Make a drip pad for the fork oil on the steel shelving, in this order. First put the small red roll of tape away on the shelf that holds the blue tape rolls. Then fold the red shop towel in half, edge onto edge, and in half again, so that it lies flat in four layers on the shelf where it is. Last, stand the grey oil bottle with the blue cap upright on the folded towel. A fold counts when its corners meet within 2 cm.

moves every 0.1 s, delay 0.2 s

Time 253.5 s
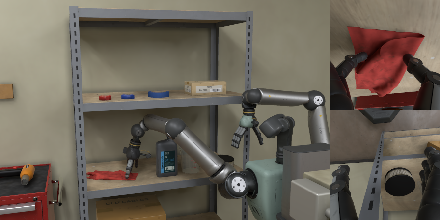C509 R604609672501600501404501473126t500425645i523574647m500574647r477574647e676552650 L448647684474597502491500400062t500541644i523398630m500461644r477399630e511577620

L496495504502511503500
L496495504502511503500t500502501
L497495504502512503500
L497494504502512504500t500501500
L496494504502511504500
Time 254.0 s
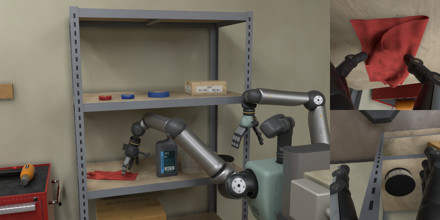C509 R604609672501600501404501473126t500425645i523574647m500574647r477574647e676552650 L445645686470595511470501405065t500544645i523398630m500462644r477399630e510577615

L496495504502511503500e492506493
L497495504501511503500e492507492
L497496503501510503500
L498496502501507503500
L500497501501504501500
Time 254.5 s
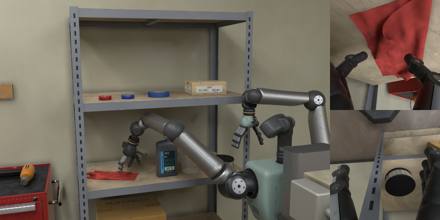C509 R604609672501600501404501473126t500425645i523574647m500574647r477574647e677552650 L442643689467592520450501413065t500544645i523398630m500462644r477399630e508578611

hold
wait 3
Lt500498500i500499499m500501502r500499499
Lt500495500m500505502
Lt500491500m500508502r500499499
Lt500489500i500499499m500511501
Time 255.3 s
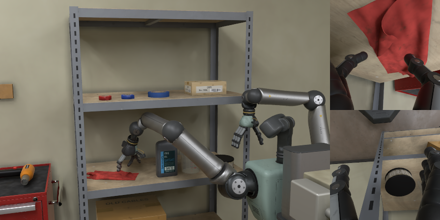C509 R604609672501600501404501473126t500425645i523574647m500574647r477574647e677552650 L442642690467592523446501416064t500544645i523398630m500462645r477398630e508579610

Lt500488500m500511501
Lt500488500m500510500
Lt500489500m500505500
Lt500495500m500504500
Lm500501500
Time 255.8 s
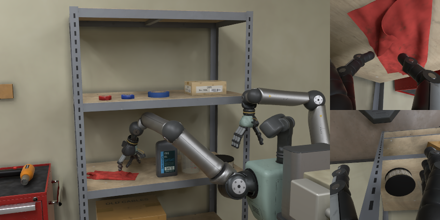C509 R604609672501600501404501473126t500425645i523574647m500574647r477574647e677552650 L442642690467592523446502416038t500531645i523399631m500475647r477398629e508579610

Lt500495499i500499499m500509498r500501502
Lt500499500i500498498m500501500r500499500
Lt500497499i500499499m500504499r500501501
Lt500499500i500497497m500497501r500500499
Lr500500499
Lr500499499
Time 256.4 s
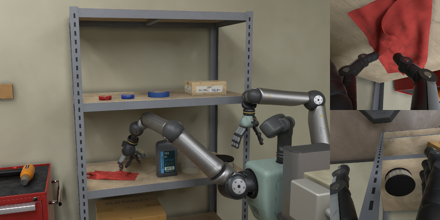C509 R604609672501600501404501473126t500425645i523574647m500574647r477574647e677552650 L442642690467592523446502416024t500523644i523400631m500482646r477398630e508579610

hold
hold
L502499499500501500500
L502500500499503500500
L502500500498504500500
L503499500498504500500
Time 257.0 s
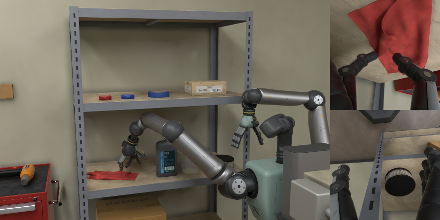C509 R604609672501600501404501473126t500425645i523574647m500574647r477574647e677552650 L442642690468592523444501417026t500523644i523399631m500479647r477397629e508579610

L503499500498503500500
L503500500498503500500
L503500500499504500500
L502500500499504500500
L502500499498504500500
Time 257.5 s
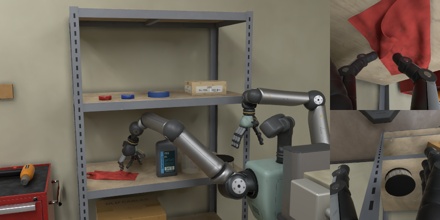C509 R604609672501600501404501473126t500425645i523574647m500574647r477574647e677552650 L443643690470593522439498421026t500523644i523399631m500479647r477397629e508578612

L503499500498503500500
L503499500498503500500
L503499500498504500500e498503504
L503500500499504500500
L502500500499503500500
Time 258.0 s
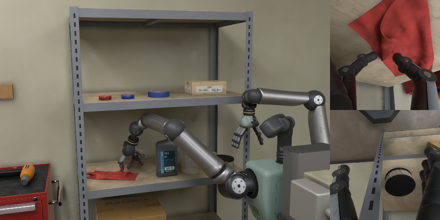C509 R604609672501600501404501473126t500425645i523574647m500574647r477574647e677552650 L444643691471594520433495426026t500523644i523399631m500479647r477397629e509578613

L502499499
hold
hold
hold
hold
hold
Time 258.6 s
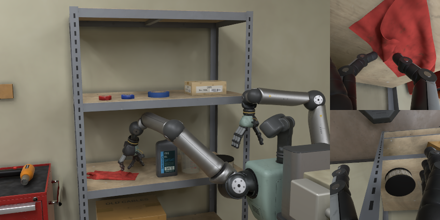C509 R604609672501600501404501473126t500425645i523574647m500574647r477574647e677552650 L444644691472594520431495428026t500523644i523399631m500479647r477397629e508578614

L501505500499500499500
L501510500498500498500
L501512499497500497500
L501511499
L502507499499500499500
L502501499
